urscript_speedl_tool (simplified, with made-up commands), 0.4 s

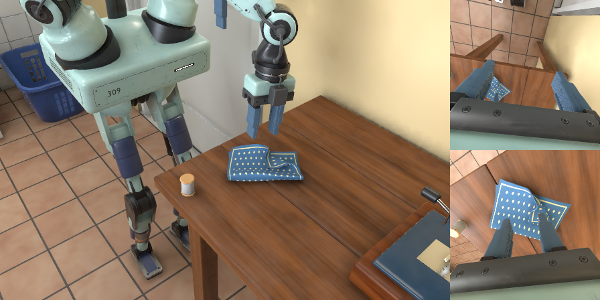R 83 507 679, -7 99 -12, 91 12 41, 42. L 34 348 907, 0 100 0, 78 0 62, 94. Camera 591, 0 64 77, 100 0 0

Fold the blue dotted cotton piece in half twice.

right: speedl(in_tool([-0.029, -0.007, 0.003, -0.16, 0.15, 0.68]), a=5)
right: rq_move(132)
left: speedl(in_tool([0.000, 0.000, 0.000, 0.00, 0.00, 0.00]), a=5)
left: rq_move(0)
